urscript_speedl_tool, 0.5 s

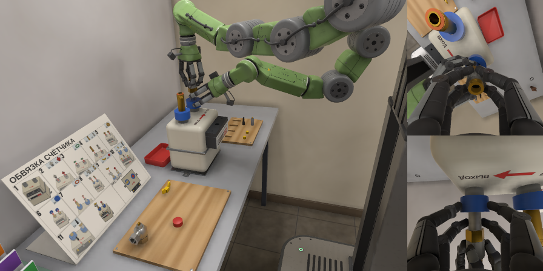R -60 411 1109, -80 50 32, -38 -1 -92, 42, tips 18 -29 145, 18 29 145, -18 16 146, -18 -18 145. L -70 350 1113, 0 100 0, -60 0 80, 1, tips 20 7 144, 18 -10 145, -18 -12 146, -18 15 146. Base. Camera 1370, -3 46 89, 100 7 0

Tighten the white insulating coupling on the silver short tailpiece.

speedl(in_tool([0.000, 0.000, 0.000, 0.00, 0.00, 0.00]), a=5) # right
rq_move(201) # right
set_thumb([0.000, 0.000, 0.000]) # right
set_index([0.000, 0.000, 0.000]) # right
set_middle([0.000, 0.000, 0.000]) # right
set_ring([0.000, 0.000, 0.000]) # right
speedl(in_tool([0.000, 0.001, -0.006, -0.01, -0.01, 0.43]), a=5) # left
rq_move(255) # left
set_thumb([0.000, 0.000, 0.000]) # left
set_index([0.000, 0.000, 0.000]) # left
set_middle([0.000, 0.000, 0.000]) # left
set_ring([0.000, 0.000, 0.000]) # left
set_base([0.000, 0.000, 0.000])
